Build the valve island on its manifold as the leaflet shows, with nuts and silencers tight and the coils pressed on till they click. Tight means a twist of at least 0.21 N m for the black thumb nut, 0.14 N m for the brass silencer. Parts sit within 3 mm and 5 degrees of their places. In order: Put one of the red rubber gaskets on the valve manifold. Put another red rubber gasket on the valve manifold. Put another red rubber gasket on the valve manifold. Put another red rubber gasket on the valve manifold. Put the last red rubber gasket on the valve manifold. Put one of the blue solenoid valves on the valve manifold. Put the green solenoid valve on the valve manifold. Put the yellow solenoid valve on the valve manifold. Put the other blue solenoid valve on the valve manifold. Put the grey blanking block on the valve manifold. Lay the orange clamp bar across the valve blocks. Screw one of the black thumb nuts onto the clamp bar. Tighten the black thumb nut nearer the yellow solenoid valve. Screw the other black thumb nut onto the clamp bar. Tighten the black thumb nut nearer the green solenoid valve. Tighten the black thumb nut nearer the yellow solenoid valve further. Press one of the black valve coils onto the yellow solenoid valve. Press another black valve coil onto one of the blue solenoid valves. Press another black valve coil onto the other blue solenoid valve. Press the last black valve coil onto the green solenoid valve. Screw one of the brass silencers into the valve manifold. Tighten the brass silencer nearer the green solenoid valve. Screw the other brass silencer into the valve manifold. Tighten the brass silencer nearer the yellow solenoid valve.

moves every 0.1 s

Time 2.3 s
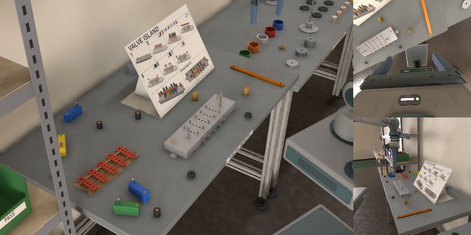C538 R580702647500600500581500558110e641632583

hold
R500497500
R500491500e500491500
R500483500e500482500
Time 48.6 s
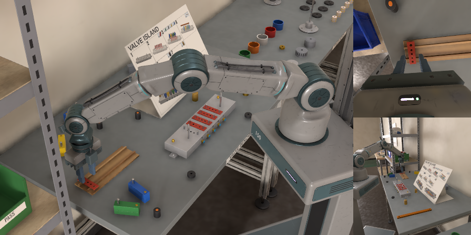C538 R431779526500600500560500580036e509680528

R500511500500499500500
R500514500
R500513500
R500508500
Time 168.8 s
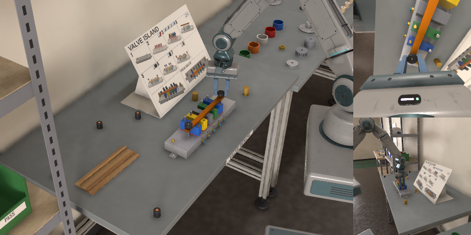C538 R542767623500600500404500527027e593640600

R500499500500559500500
R500499500501559500500
R500499500501560500500
R500499500500560500500
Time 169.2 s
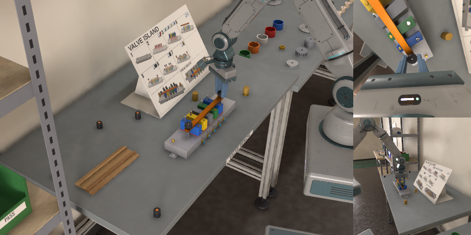C538 R542767623500600500460500592027e587638592

R500499500500559500500
R500499500500559500500
R500499500500559500500
R500499500500559500500
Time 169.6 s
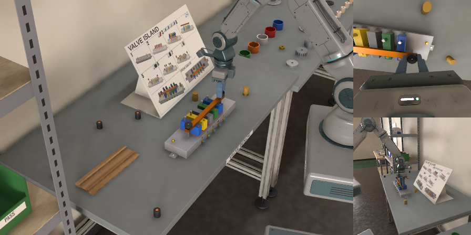C538 R542767623500600500545500589027e581638586

R500499500500559500500
R500499500500559500500
R500499500500559500500
R500499500500560500500
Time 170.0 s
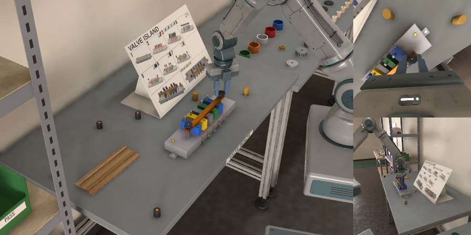C538 R543767623500600500598500522027e574639579

R500499500500560500500
R500499500500559500500
R499498499500559500500
R499498499500559500500
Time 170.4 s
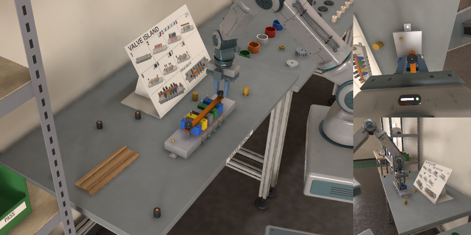C538 R543767623500600500579500438027e568642571

R499498499500559500500
R499498499500559500500
R499498499500560500500
R499498499500560500500
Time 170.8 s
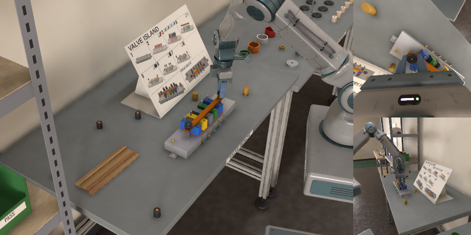C538 R543767623500600500502500400027e562646564

R499498499500559500500
R499498499500559500500
R499498500500546500500
R499498500500523500500
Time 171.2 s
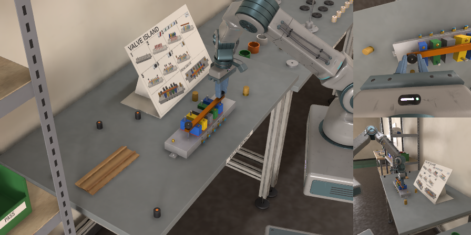C538 R543767623500600500437500422027e556651557

hold
hold
R499498500500499500510
R499498499500499500508
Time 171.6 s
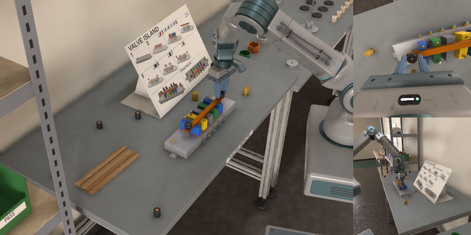C538 R542767623500600500433500426037e556652557

R499498499
hold
R501501501500496500500
R501501501500475500500
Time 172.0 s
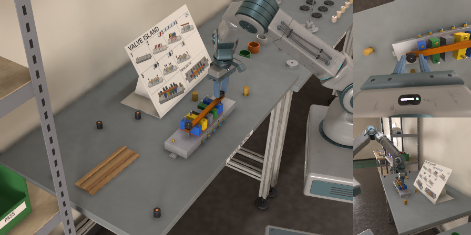C538 R542767623500600500438500422035e556651557

R501500500500453500500
R501500501500443500500e512488514
R501500500500441500500
R500500500500440500500
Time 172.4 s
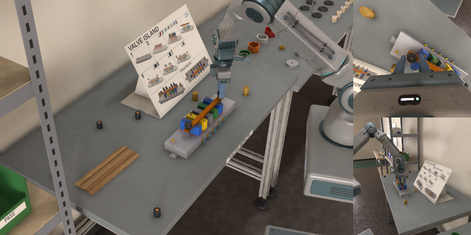C538 R542767623500600500517500401035e561646563

R500499500500440500500
R500499500500441500500
R500500500500441500500
R501500500500440500500
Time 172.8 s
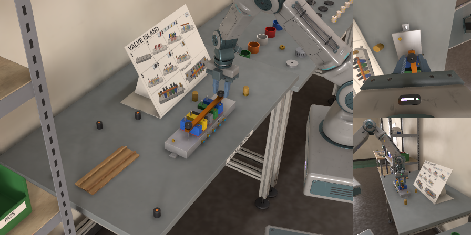C538 R542767623500600500587500451035e567642570

R500500501500440500500
R500500500500441500500
R500500500500441500500
R500499500500441500500
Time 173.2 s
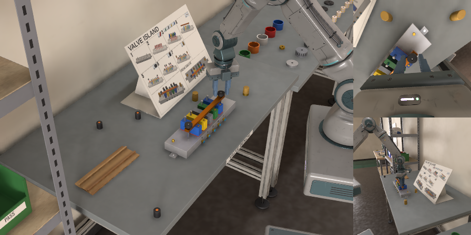C538 R543767623500600500593500536035e574639578

R500500500500441500500
R500500500500441500500
R500500500500441500500
R500500500500441500500
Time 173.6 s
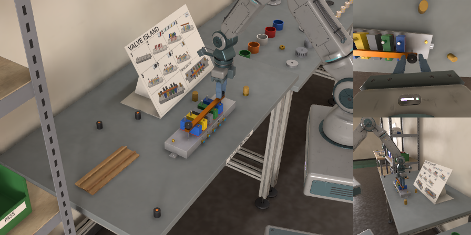C538 R542767623500600500531500595035e580638585

R500500500500441500500
R500500500500440500500
R500500500500440500500
R500500500500441500500
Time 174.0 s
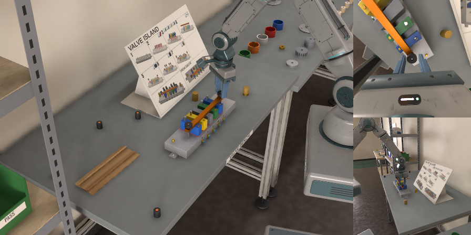C538 R542767623500600500455500590035e587638592

R500500500500441500500
R500500500500441500500
R500500499500441500500
R500500499500441500500
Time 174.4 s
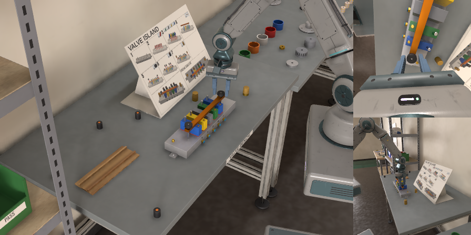C538 R542767623500600500401500512035e593640599

R501500500500441500500
R501500500500441500500
R501501500500441500500
R500501500500441500500
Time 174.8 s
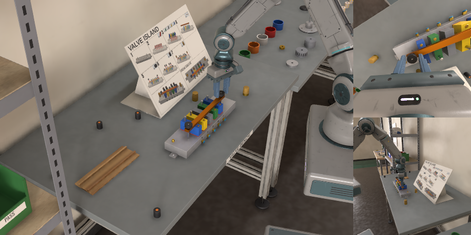C538 R542767623500600500428500431035e599643607

R500500500500445500465
R500500500500465500500
R500500500499487500500
hold
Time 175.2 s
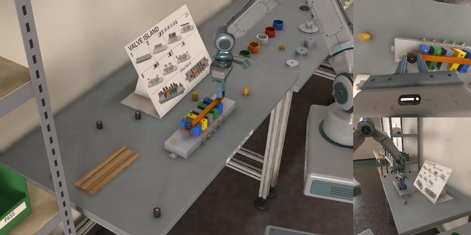C538 R542767623500600500463500407027e604645611

R500500500500505500500
R500500500500525500500
R500500499500547500500
R500500499500557500500
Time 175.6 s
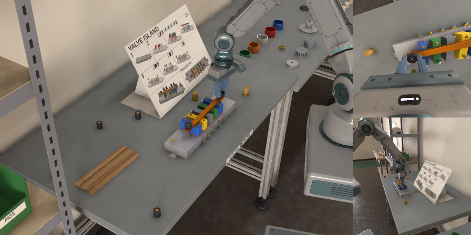C538 R542767623500600500425500434027e601644609

R500500499500559500500
R500500499500560500500
R500500500500560500500
R500499500501559500500
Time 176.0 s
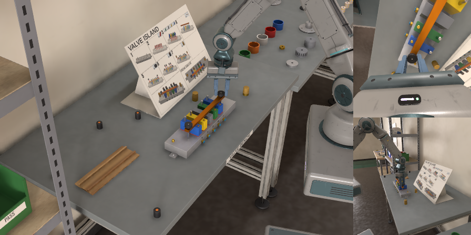C538 R542767623500600500400500505027e595640601

R500499500501559500500
R499499500500560500500
R499499500500560500500
R499499500500559500500
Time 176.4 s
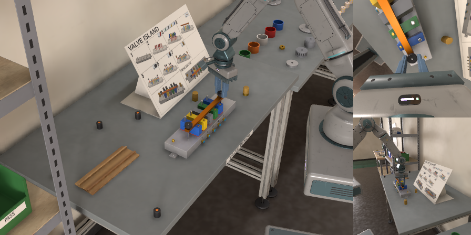C538 R542767623500600500450500587027e588638594

R499499500500559500500
R499499500500559500500
R499499500500559500500e483499480
R499499500500559500500
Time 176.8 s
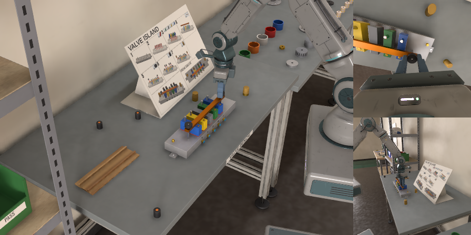C538 R542767623500600500535500594027e581638587

R499499500500559500500
R499499500500560500500
R499499500500560500500
R499499500500559500500
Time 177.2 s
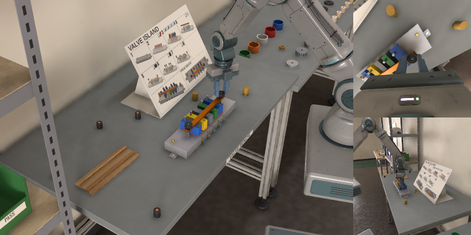C538 R543767623500600500595500532027e575639579

R500498500500559500500
R500498500500559500500
R500498500500559500500
R500498500500559500500
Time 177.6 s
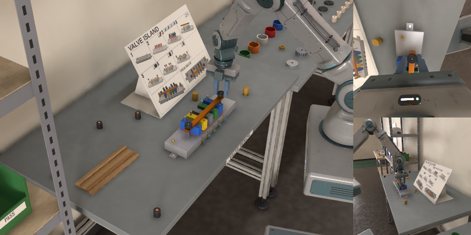C538 R543767623500600500585500448027e569641572

R499498500500560500500
R499498500500560500500
R499498499500559500500
R499498499500559500500
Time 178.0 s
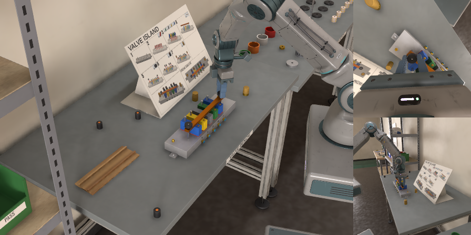C538 R543767623500600500513500401027e562645565

R499498499500559500500
R499498499500559500500
R499498499500555500500
R499498499500535500500
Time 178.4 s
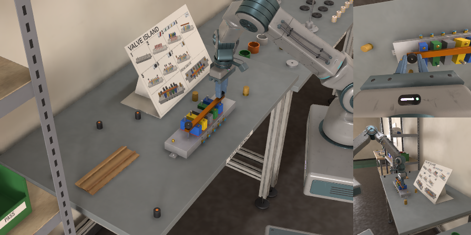C538 R543767623500600500442500418027e556651558

R499498499500513500500
hold
hold
R499498499500499500510
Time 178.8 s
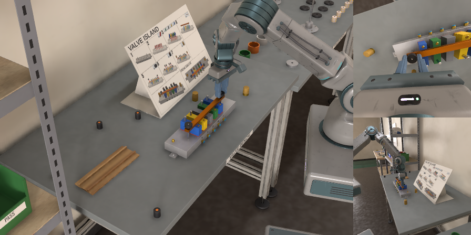C538 R543767623500600500433500426027e555652557

R499498499500499500508
hold
hold
R501501500500496500500
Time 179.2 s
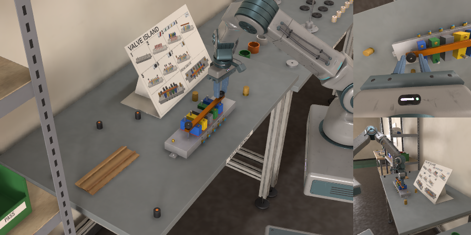C538 R542767622500600500434500425035e556651556

R502500501500476500500
R502500501500454500500
R501500501500443500500
R500500500500440500500
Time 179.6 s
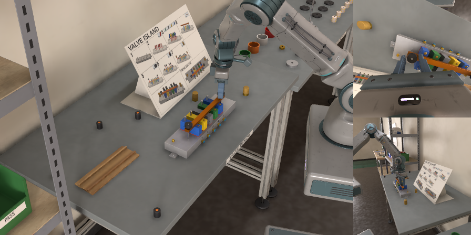C538 R543767623500600500495500400035e560647561

R500499500500440500500
R501499500500441500500
R500500500500441500500
R499500500500440500500
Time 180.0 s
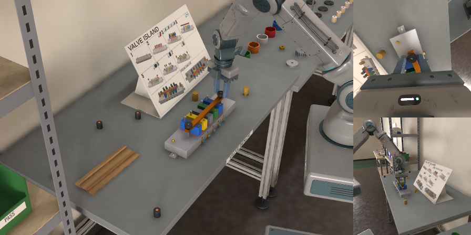C538 R543767623500600500574500433035e566642569

R500500500500440500500
R500500500500441500500
R500500500500441500500
R500499500500441500500
